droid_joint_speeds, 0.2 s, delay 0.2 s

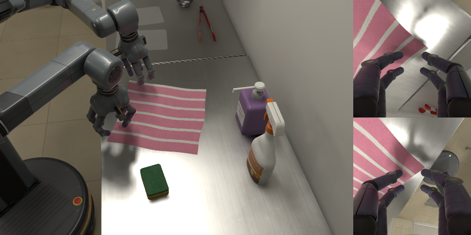R joints 84 -8 -91 84 91 -87 -159, 461 283 965, -14 4 -99, -33 -94 0, 42, tips 22 -31 176, 22 31 176, -22 31 176, -22 -30 176. L joints -52 55 49 139 63 -100 0, 377 516 964, 4 11 -99, -95 32 0, 43, tips 22 31 176, 22 -31 176, -22 -31 176, -22 31 176. Torso joints 671. Camera 1036 -144 1791, -39 52 -76, 80 59 0

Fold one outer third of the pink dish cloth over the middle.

[-0.08, -0.01, -0.08, -0.01, -0.07, 0.07, 0.01, 0.72, 0.000, 0.000, 0.000, 0.000, 0.000, 0.000, 0.000, 0.000, 0.000, 0.000, 0.000, 0.000, -0.07, -0.06, -0.12, -0.02, -0.14, 0.13, -0.03, 0.72, 0.000, 0.000, 0.000, 0.000, 0.000, 0.000, 0.000, 0.000, 0.000, 0.000, 0.000, 0.000, 0.001]
